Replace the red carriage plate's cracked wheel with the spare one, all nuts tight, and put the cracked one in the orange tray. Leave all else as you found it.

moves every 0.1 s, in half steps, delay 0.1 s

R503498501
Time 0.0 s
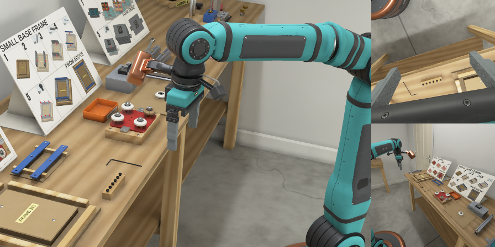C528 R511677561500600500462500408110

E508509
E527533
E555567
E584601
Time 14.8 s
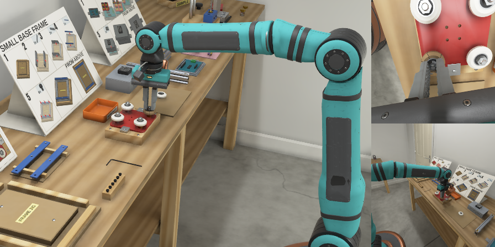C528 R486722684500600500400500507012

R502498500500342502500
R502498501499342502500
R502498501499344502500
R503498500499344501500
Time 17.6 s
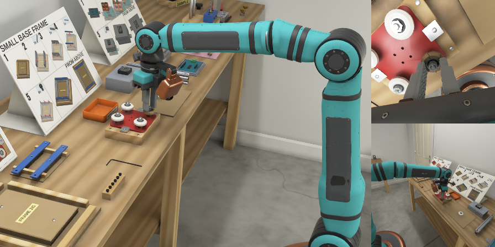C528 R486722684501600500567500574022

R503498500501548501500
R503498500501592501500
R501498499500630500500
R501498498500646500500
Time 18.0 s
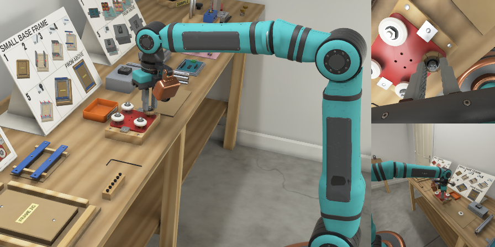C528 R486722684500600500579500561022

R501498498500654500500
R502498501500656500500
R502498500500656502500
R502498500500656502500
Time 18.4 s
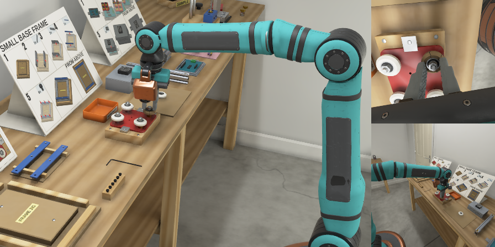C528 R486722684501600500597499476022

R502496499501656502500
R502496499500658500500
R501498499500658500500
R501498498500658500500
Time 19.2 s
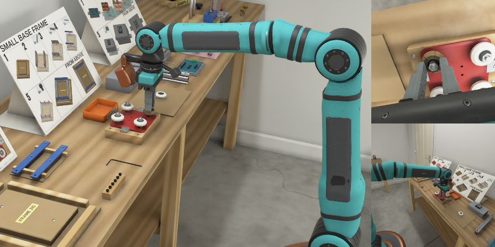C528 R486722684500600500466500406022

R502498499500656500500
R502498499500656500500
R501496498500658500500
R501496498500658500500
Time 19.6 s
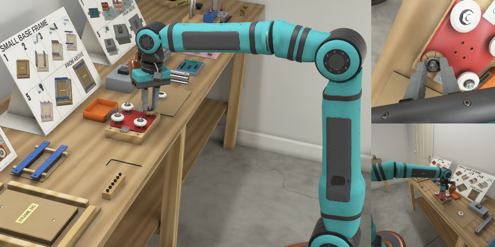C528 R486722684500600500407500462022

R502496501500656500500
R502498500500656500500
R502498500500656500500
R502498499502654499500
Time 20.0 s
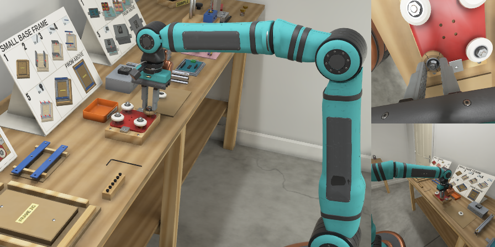C528 R486722684500600500410500543022

R502498499502634499500
R501498499500608500500
R501498498498570499500
hold
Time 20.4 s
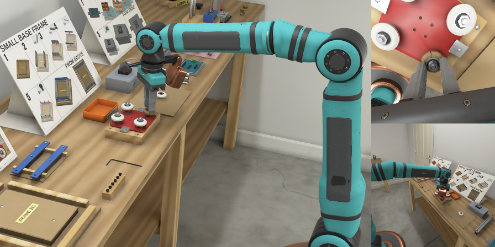C528 R486722684500600500459499591022

R502496501
hold
hold
R501498498500500500478
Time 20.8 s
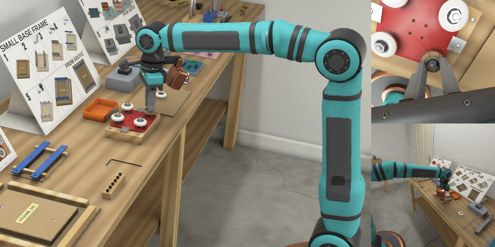C528 R486722684500600500469500595022

R501498498
hold
hold
R500496500502492501500
R500496500502454501500
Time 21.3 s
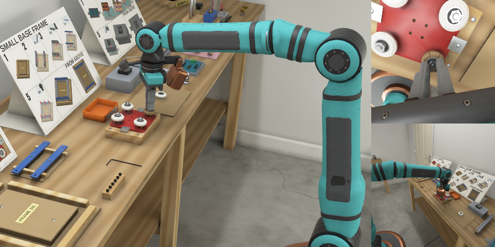C528 R486722684500600500469501595012

R500498500500408500500
R500498500499372502500
R500498500499352502500
R501498498499346502500
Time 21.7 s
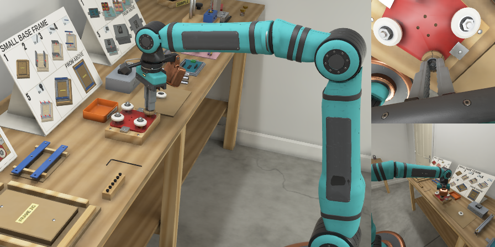C528 R486722684501600500438501578012

R502498499501342502500
R502498499501342502500
R502498499501342502500
R502498500500344502500
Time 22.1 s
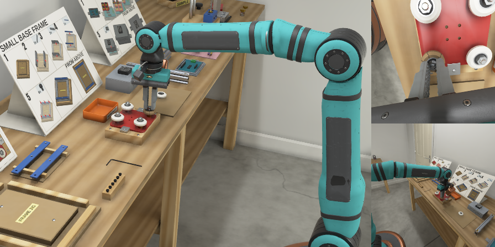C528 R486722684501600500400501507012

R502498498500344502500
R503498499499344502500
R503498499500344500500
R503498500500342500500
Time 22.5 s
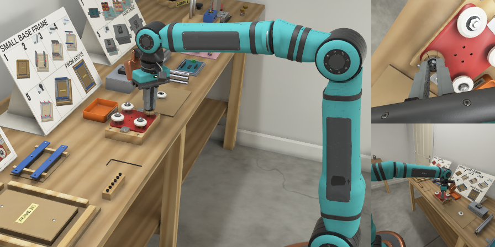C528 R486722684500600500428500431012

R502498499500342500500
R502498499499342498500
R502498500498344498500
R502498500498344500500
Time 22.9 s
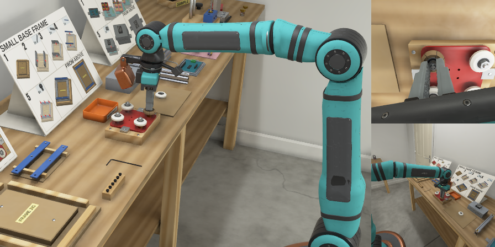C528 R486722684500600501503501400012

R502498500498344500500
R502498501500344500500
R503498500500344500500
R503498500500344500500
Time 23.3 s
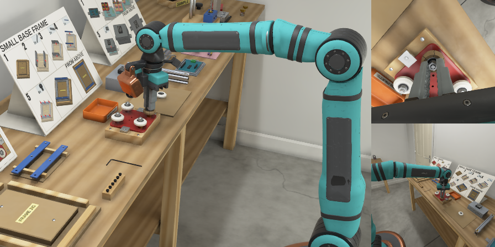C528 R486722684500600500576500435012

R503498501500342500500
R502498501500342500500
R502498500500346500500
R502498500500366500500
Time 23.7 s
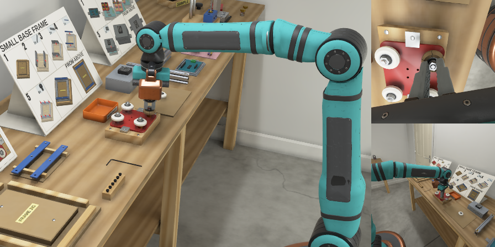C528 R486722684500600500600500503012

R502498501500392500500
R502498501500430500500
hold
hold
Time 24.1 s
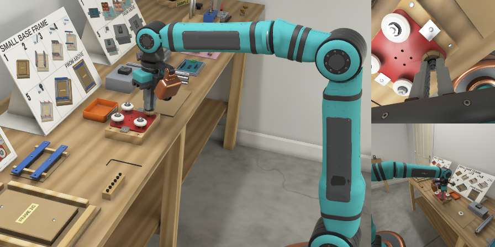C528 R486722684500600499572500570012

hold
hold
hold
R501500501500500500514
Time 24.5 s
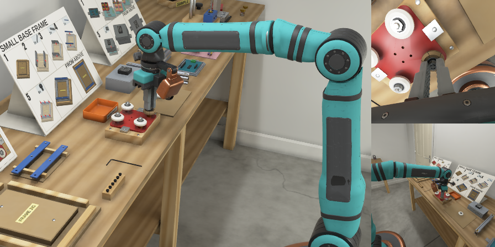C528 R486722684500600499567500574012

R501500501500500500510
hold
R501498499
R501496499501508501500
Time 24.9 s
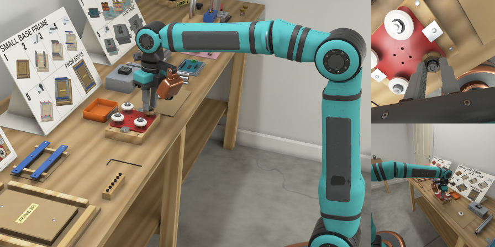C528 R486722685500600499567500575022

R501496499501548499500
R501496499501592499500
R501498499500630500500
R501498498500648500500
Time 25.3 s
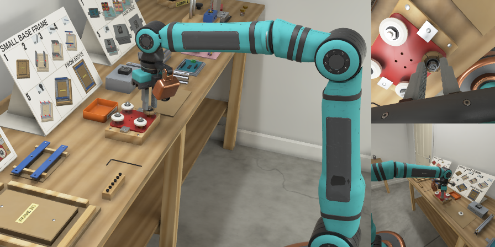C528 R486722684500600500584500554022

R503498499500654500500
R502498499500656500500
R502498500500656500500
R502498500500656500500
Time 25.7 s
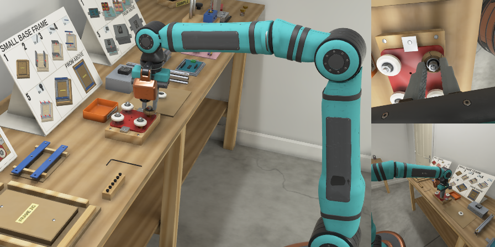C528 R486722684500600500597499476022

R502496499500656500500
R502498499501656502500
R501498499501658501500
R503498499502658501500
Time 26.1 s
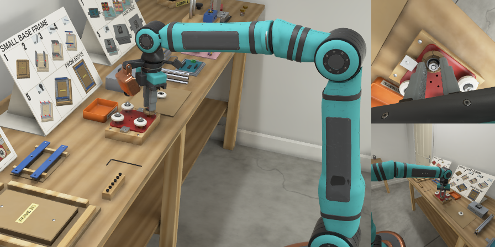C528 R486722684500600499556499417022

R503498499500658500500
R502498498500656500500
R502496498500656500500
R502496500500656500500
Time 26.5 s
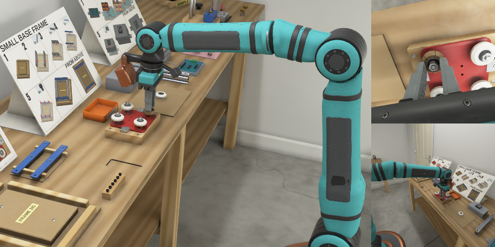C528 R486722684500600500466500406022

R502496499502656499500
R502498499502656499500
R501498498501656498500
R501498498500656500500
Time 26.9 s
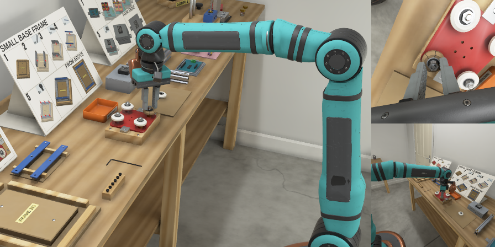C528 R486722684500600500407500462022

R500498500500658500500
R502498500500658500500
R502498500500658500500
R502498499500652500500
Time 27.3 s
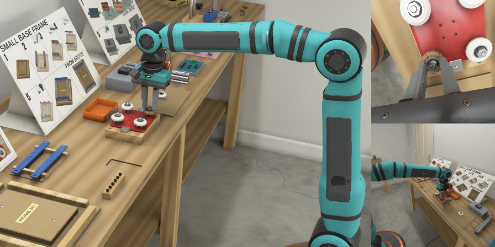C528 R486722684500600500410500544022

R502498499500634500500
R501498499500608500500
R501496498500570500500
hold
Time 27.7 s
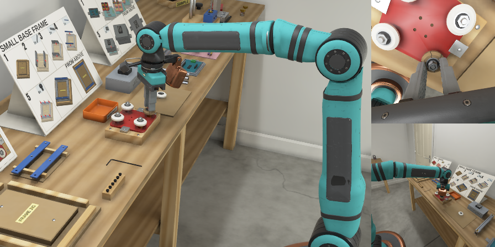C528 R486722684500600500459500591022

hold
hold
hold
R502498501500500500478
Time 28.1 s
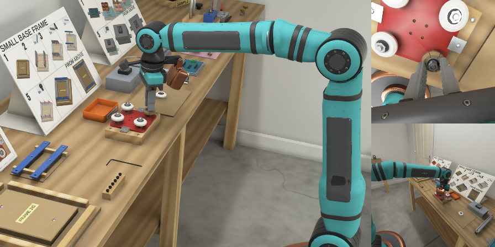C528 R486722684500600500469500595022

hold
hold
hold
R502498501500492500500
R502498501500454500500
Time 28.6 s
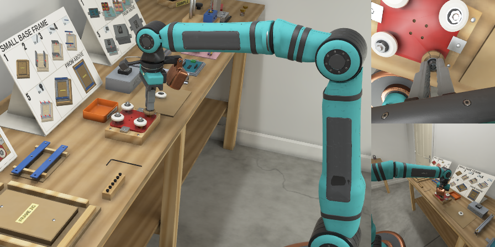C528 R486722684500600500469500595012

R502498501500408500500
R502498501500372500500
R503498499500354500500
R503498500500348500500
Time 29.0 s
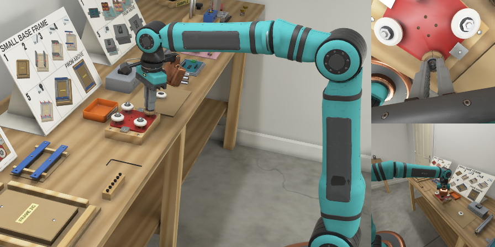C528 R486722684500600500437500578012

R502498499500344500500
R502498499500344500500
R502498499501344502500
R502498500500344502500
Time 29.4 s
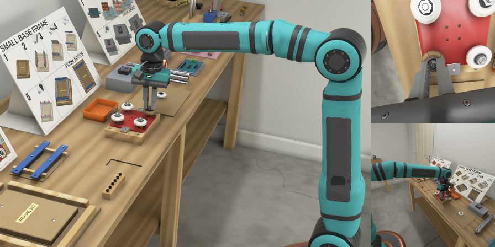C528 R486722684500600500400500507012

R502498500500342502500
R502498501500342500500
R502498501500342500500
R503498500500344500500
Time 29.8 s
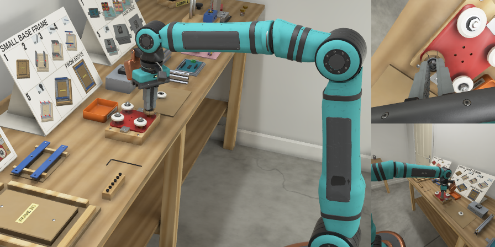C528 R486722684500600500428500431012

R502498499498344501500
R502498499498344501500
R502498500498344500500
R502498500498344500500
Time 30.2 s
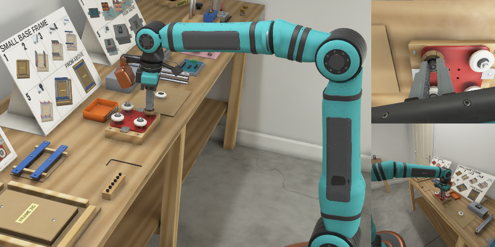C528 R486722684500600500503500400012

R502498500500344500500
R502498501500342500500
R503498500500342500500
R502498499500342500500
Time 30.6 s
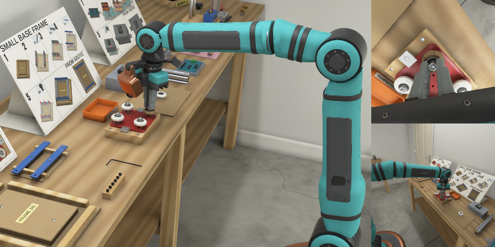C528 R486722684500600500576500435012

R502498499500344500500
R502498499500344500500
R502498500500348500500
R502498500500366500500
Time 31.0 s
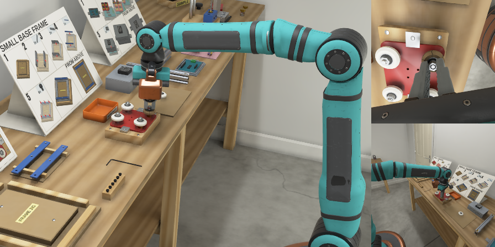C528 R486722684500600500599500513012

R502498501500392500500
R503500499501430498500
R503500500500462500500
hold
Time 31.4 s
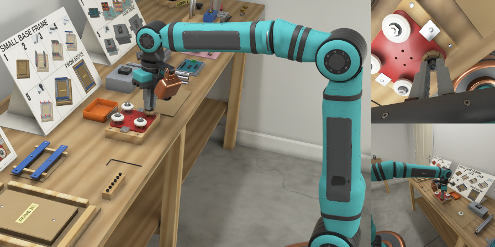C528 R486722684500600500572500569012

hold
hold
hold
R501500499500500500515
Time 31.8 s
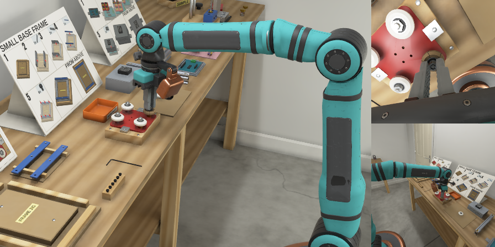C528 R486722684500600500567500574012

R501500499500500500510
R501498499500508500500
R501496499500548500500
R503496500500592500500
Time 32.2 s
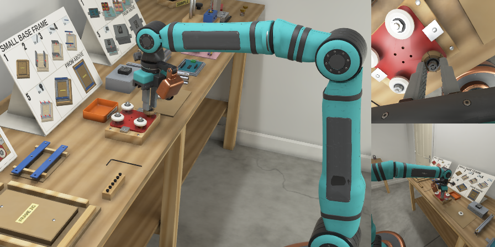C528 R486722684500600500567500574022

R503498500500630500500
R502498501500648500500
R500498500500654500500
R500498500500656500500
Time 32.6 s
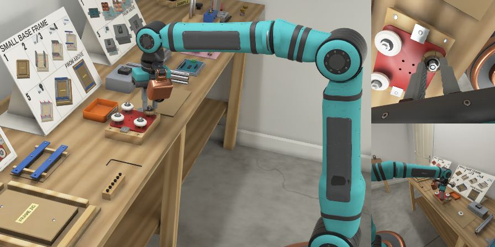C528 R486722684500600500596500527022

R502498498500656500500
R502498498500656500500
R504496499500656500500
R502496499500656500500
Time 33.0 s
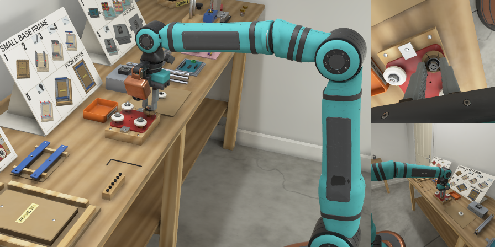C528 R486722684500600500585500447022

R503496500500656500500
R503498499500658500500
R503498499500658500500
R502498498502658500500
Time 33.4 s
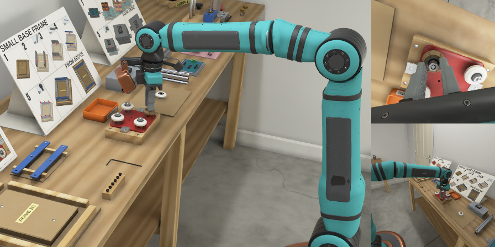C528 R486722684500600500518500402022

R502498500502656500500
R502498500502656500500
R502498499500656500500
R502498499500656500500
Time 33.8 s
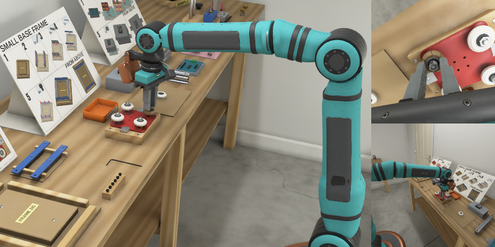C528 R486722684500600500438500421022

R501498498500656500500
R501498498500656500500
R500498500500658500500
R500498500500658500500
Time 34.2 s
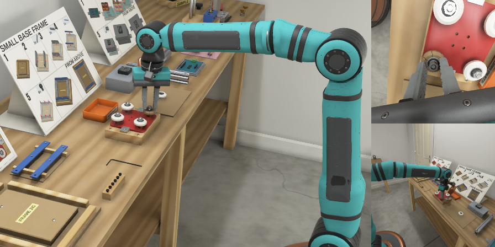C528 R486722684500600500400500493022

R502496500500656498500
R502496499501652497500
R502496499502634499500
R501498499500608500500
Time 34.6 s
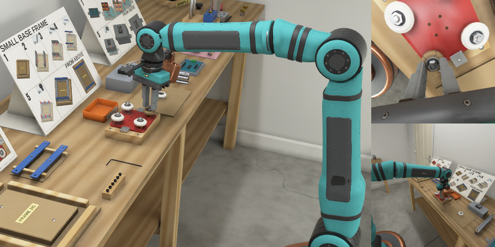C528 R486722684500600500428500569022

R501498498500570500500
hold
hold
hold
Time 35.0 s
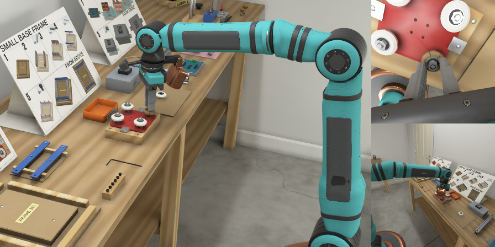C528 R486722684500600500467500594022

R503496499500502500500
R502496501500500500478
hold
hold
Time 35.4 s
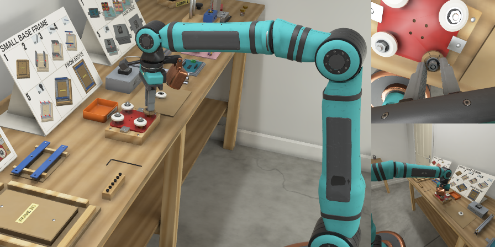C528 R486722684500600500469500595021

hold
R502498501500492500500
R502498501500454500500
R502498501500408500500
